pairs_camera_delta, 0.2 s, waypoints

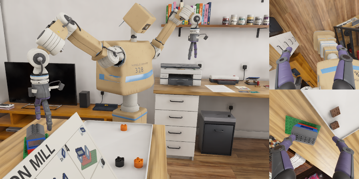R -339 119 817, -2 97 24, 63 20 -75, 108, tips 0 -63 146, 0 62 146. L 380 -215 1438, -1 97 24, -50 20 -84, 126, tips 0 75 146, 0 -74 147. Base. Camera 437, 1 -97 -24

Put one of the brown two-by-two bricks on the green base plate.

R: position x=+33 y=+9 z=-4 rotation rx=+0.2 ry=-9.2 rz=-2.3 thumb thumb_x=+0 thumb_y=+0 thumb_z=+0 index index_x=+0 index_y=+0 index_z=+0 | L: position x=+0 y=+0 z=+0 | base forward=+0 left=+0 turn_left=+0.0
